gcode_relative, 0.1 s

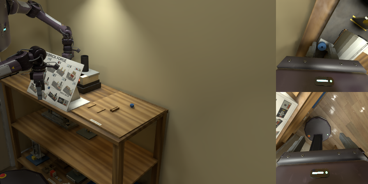R 288 -106 188, 0 0 -100, 0 -100 0, 110. L 401 607 76, 1 0 -100, -44 -90 0, 36. Base. Camera 488 -1410 776, 21 89 -41, 98 -21 6

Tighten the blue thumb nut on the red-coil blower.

T2 G91 G1 X0.0 Y0.0 Z0.0 A0.1 B0.0 C11.2 S35.6
